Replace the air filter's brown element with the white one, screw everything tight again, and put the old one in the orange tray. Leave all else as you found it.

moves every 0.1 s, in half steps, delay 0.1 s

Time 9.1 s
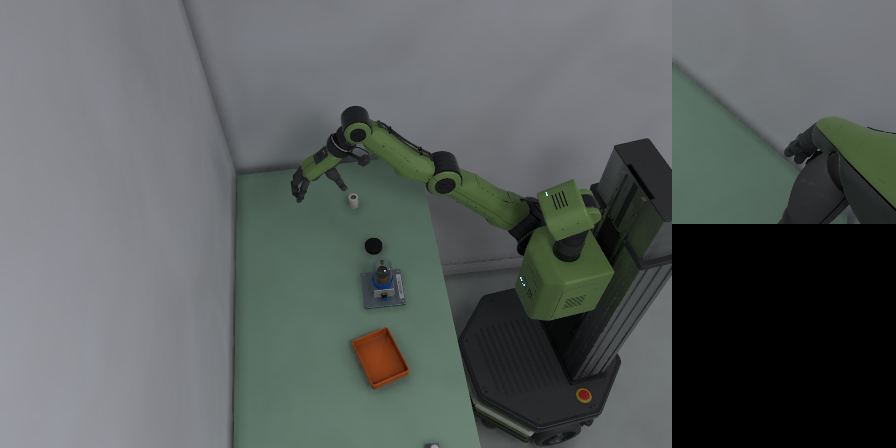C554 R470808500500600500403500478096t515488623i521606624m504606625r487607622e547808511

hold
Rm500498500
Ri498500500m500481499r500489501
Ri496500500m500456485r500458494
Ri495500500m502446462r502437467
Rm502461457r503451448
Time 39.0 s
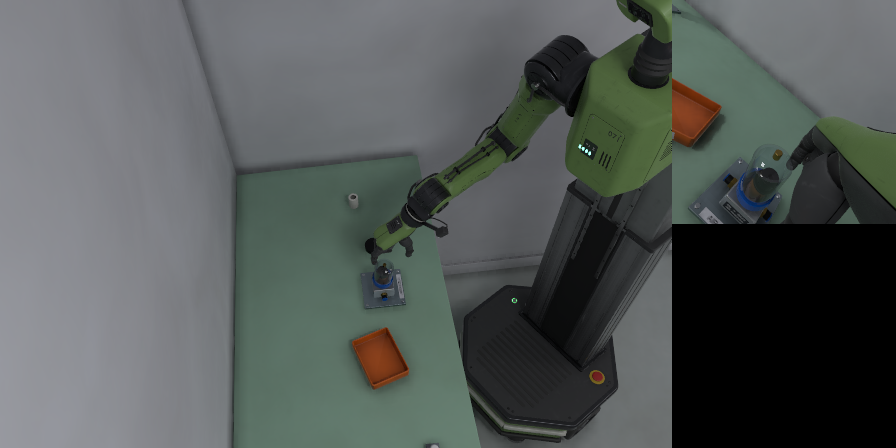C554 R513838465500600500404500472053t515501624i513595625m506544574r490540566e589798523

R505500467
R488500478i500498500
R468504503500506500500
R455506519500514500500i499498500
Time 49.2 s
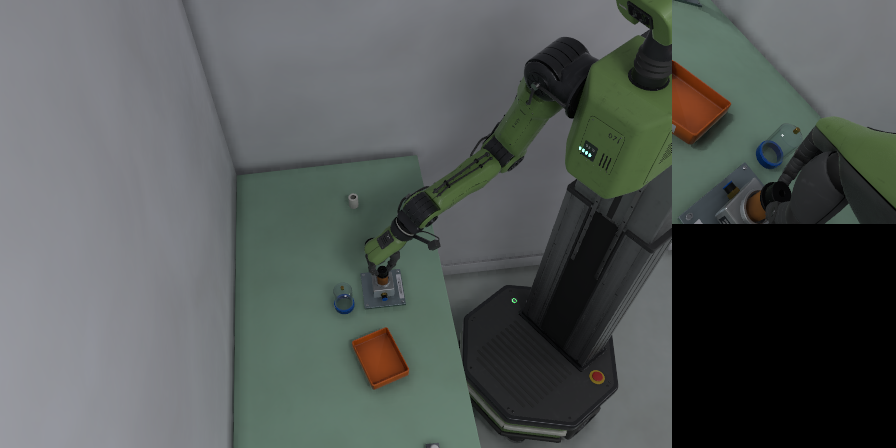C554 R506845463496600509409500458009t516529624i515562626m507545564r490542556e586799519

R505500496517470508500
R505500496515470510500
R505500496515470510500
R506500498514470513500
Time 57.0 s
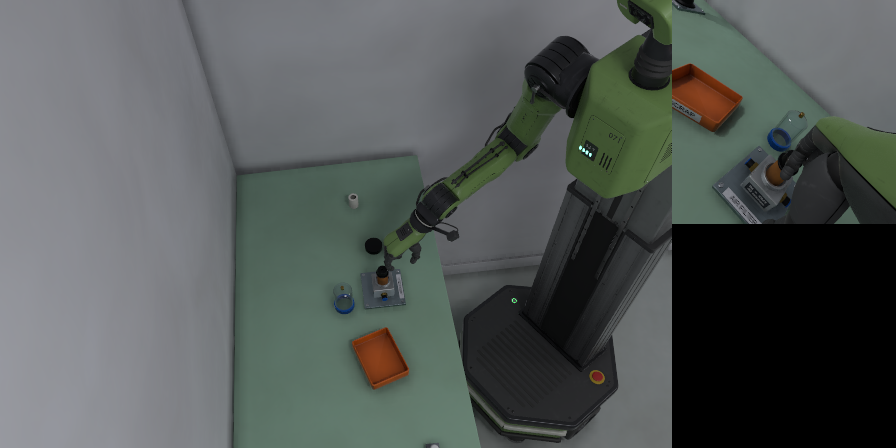C554 R518845468500600500405500468030t515514624i516574625m507543574r490540566e595797528

R478500510502508499500
R474500503500508500500i500507500
R473500491i500508501
R474500480500500500500i500510501
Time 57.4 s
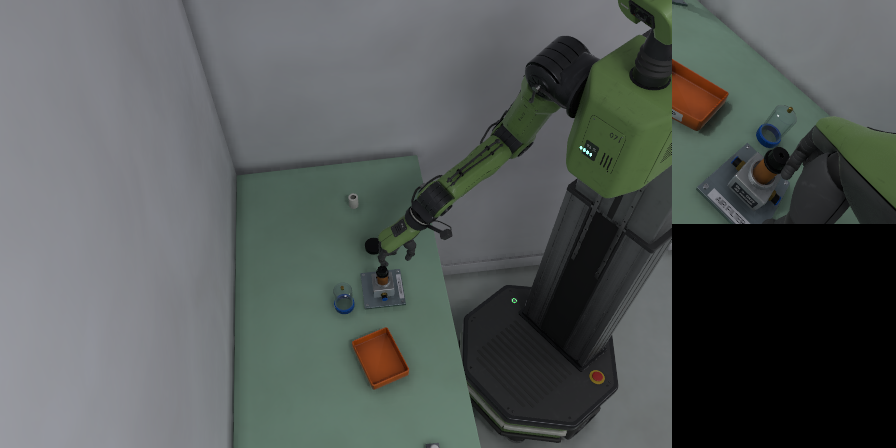C554 R514845470500600500404500473031t515514624i515575625m507543574r490540566e591796528

R482500474500496500500i500509500
R493500469500494500500i502507500
R506500469500492500500
R514500475500490500500i502499501
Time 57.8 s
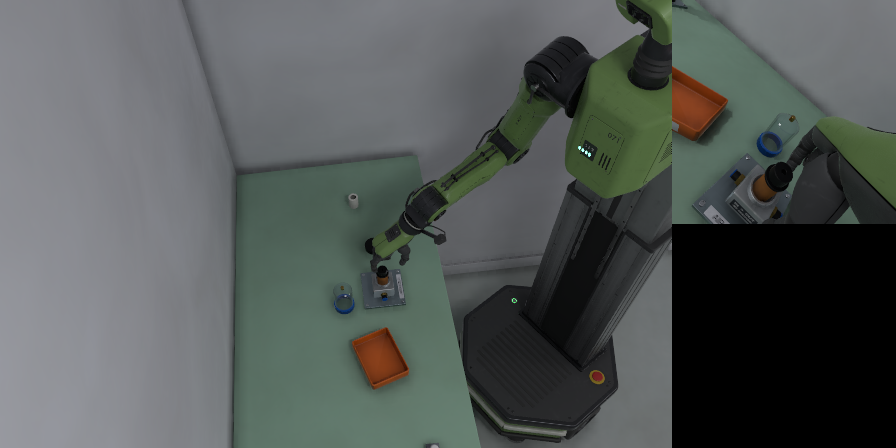C554 R512845465500600500405500470036t515514624i515587625m507543574r490540566e590798523

R521500486500492500500i501496500
R526500495500494500500i501494500
R526500505500496500500i500493500
R527500513i500491500
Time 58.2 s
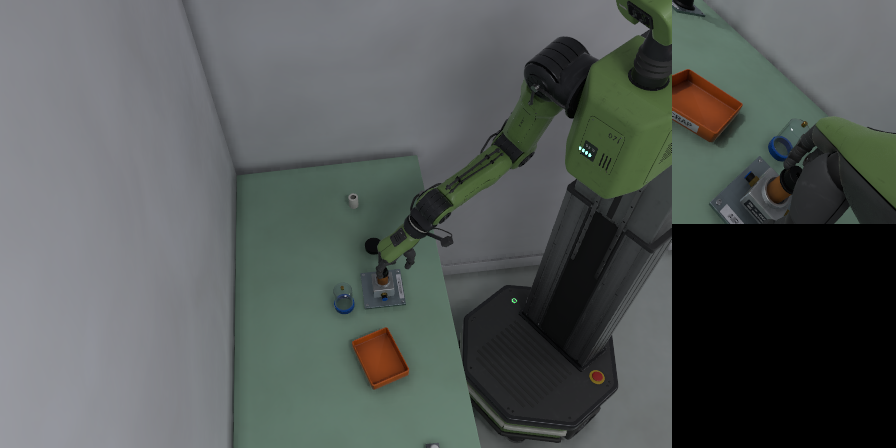C554 R516844463500600500406500465037t515513624i517588625m507543574r490540566e593798523

R520500521i499490500
R510500528500504500500i499489500
R494500531500508500500
R482500526500510500500i498498500
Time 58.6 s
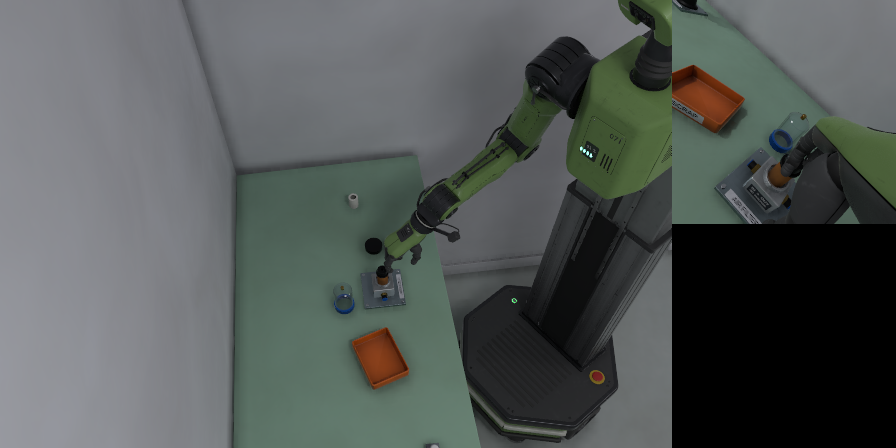C554 R519844468500600500405499467031t515513624i516576625m507543574r490540566e595797528

R477500513499510498500
R473500501500508500500i498503500
R475500490i499505500
R477500484i500509500
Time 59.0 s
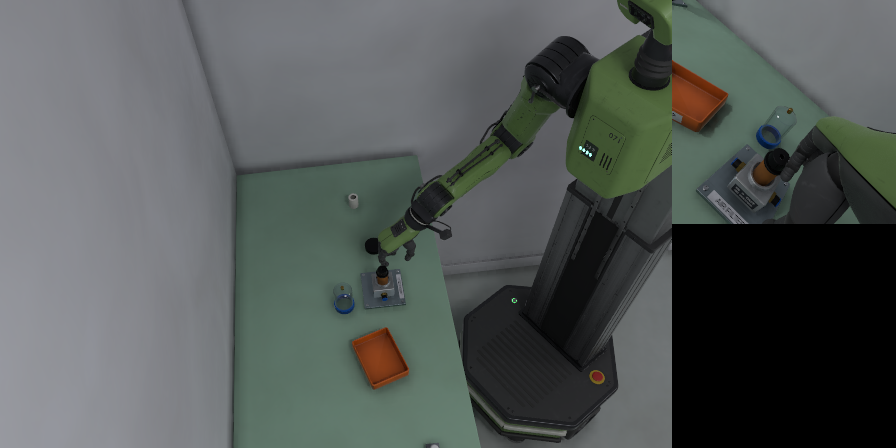C554 R514844470500600500404500473029t515514624i514572625m507543574r490540566e591796528

R483500476500498500500i500510500
R491500467500494500500i501511500
R504498463500490500500i501508501
R514498469500490500500i503502501
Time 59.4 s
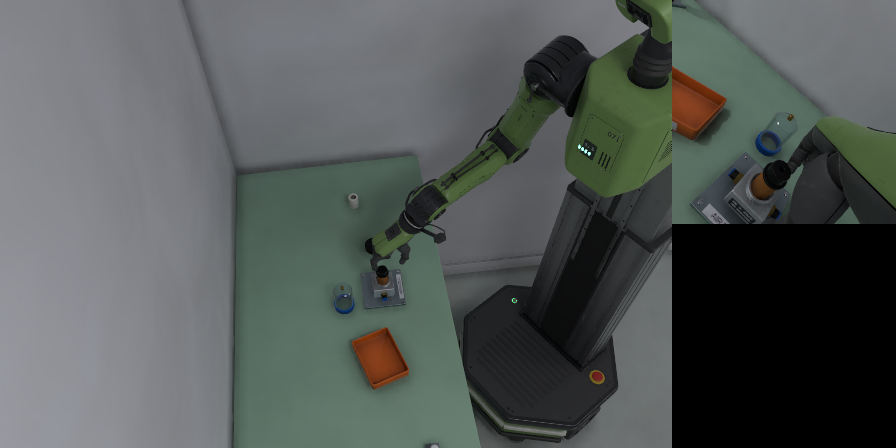C554 R512844465500600500405500470036t515514624i513586625m507543574r490540566e590798523

R522498481500492500500i503497501
R528500494500492500500i502495500
R527500507i500495500
R525502514i499493500
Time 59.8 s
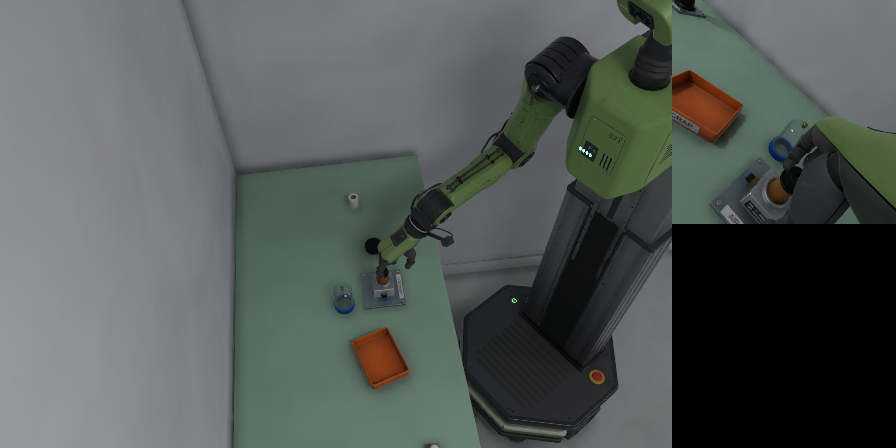C554 R516844463500600500406500465036t515513624i517586626m507543574r490540566e593798522

R519502522500502500500i499492500
R510500528500506500500i499492500
R496500530502508499500
R482500526500510500500i498498499
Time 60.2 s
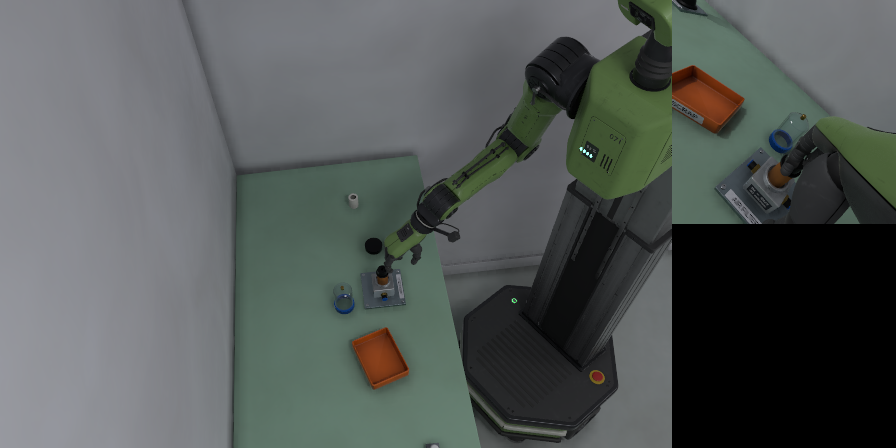C554 R519844468500600500405500468032t515513624i516577626m507543574r490540566e595797528

R475502513500510500500i498501499
R473500501500508500500i498503500
R475500490i499505500
R477500484i499508501
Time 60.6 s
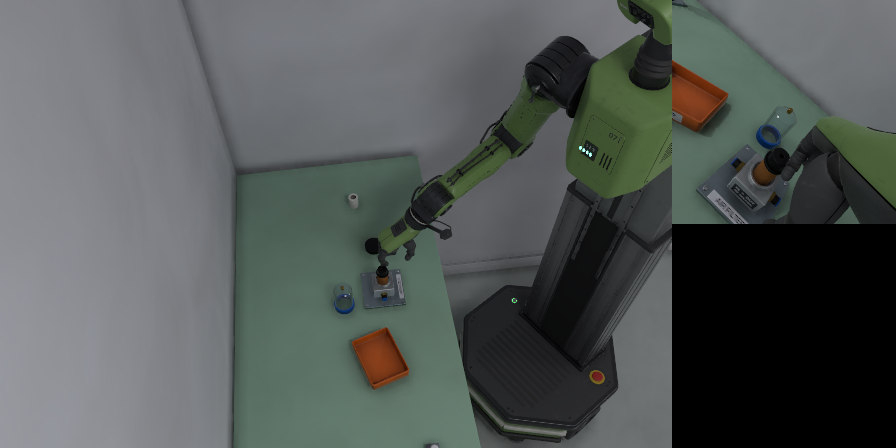C554 R514844469500600500404500473029t515514624i514573624m507543574r490540566e591796528

R483500476500498500500i500510501
R491498467500494500500i500510501
R504500463500490500500i501507500
R512500470500490500500i503501500
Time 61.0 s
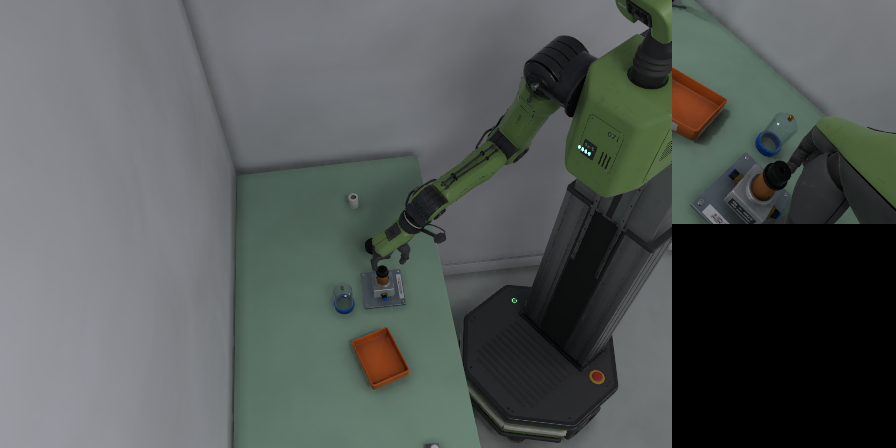C554 R512844465500600500405500470036t515514624i513586625m507543574r490540566e590798523

R508500477i503497500
R496498485i502496500
R473500499500504500500i500496500
R459500509500510500500
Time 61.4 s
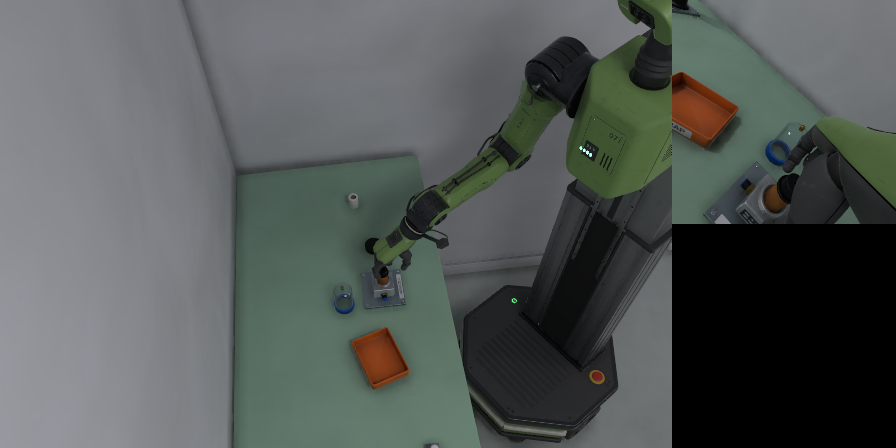C554 R511844462500600500405500469034t516513624i516582625m507543574r490540566e589799520

R470498511500510500500i499498500
hold
hold
R500500500
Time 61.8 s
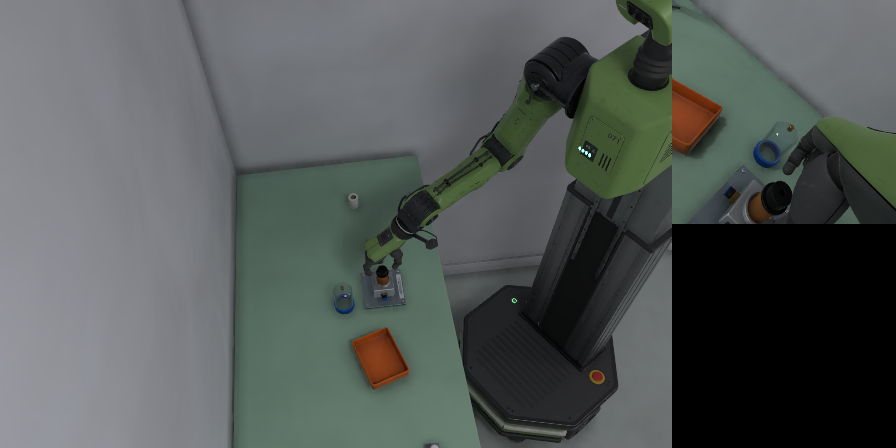C554 R507844463500600500404500473033t515513624i515581625m507543574r490540566e586798520

hold
R501500502
R517500516
R531502529
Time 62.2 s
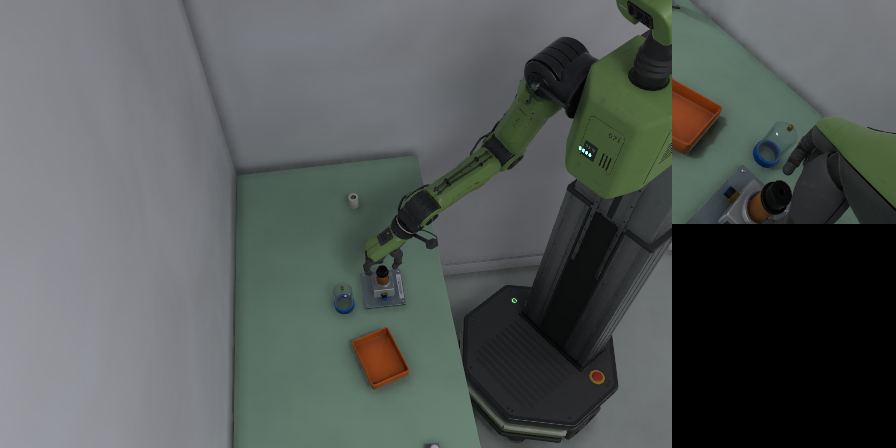C554 R508844465500600500404500473033t515513624i515581625m507543574r490540566e587798521

R532502518500498500500
R521500494500494500500
R515500479500492500500
R516500477500490500500i502493500
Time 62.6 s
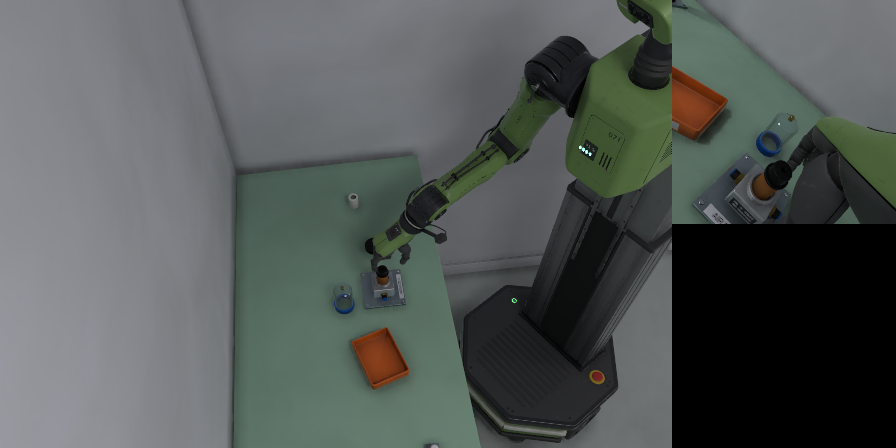C554 R512844466500600500405500470037t515513624i513587625m507543574r490540566e590798524

R522500481500492500500i503490501
R526500489500492500500i503488501
R529500500i502486500
R527502513i501486500
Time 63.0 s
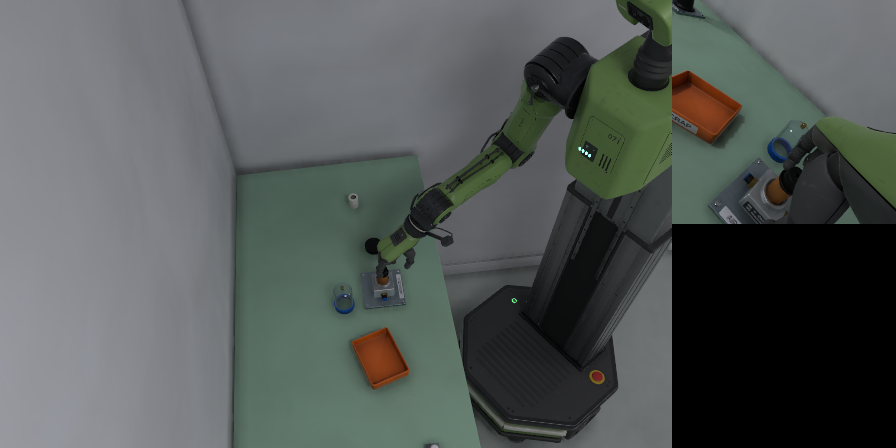C554 R516844463499600500406499465035t515513624i517583626m507543574r490540566e594798523

R519502524501502498500i499489499
R508500527500506500500i499496499
R494500524500508500500i499505500
R486500518500508500500i499507500
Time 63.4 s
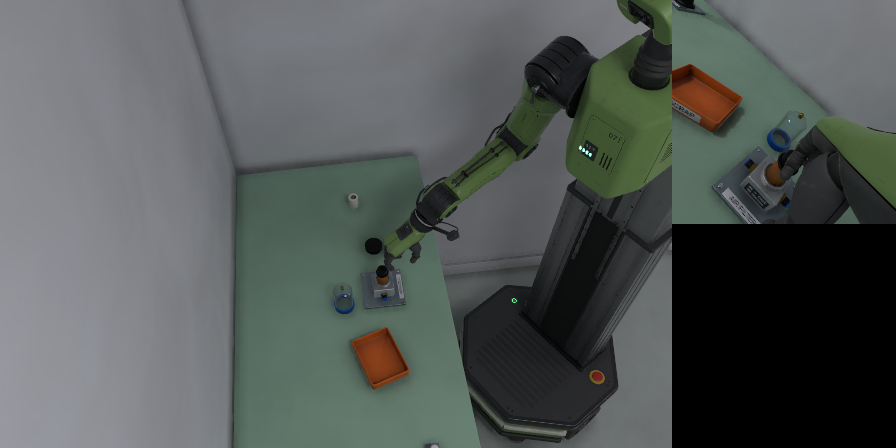C554 R518844468500600500405500468030t515514624i516574625m507543574r490540566e595797528

R478500510500508500500
R474500503500508500500i499507500
R471500493i499509501
R474502482i500510501
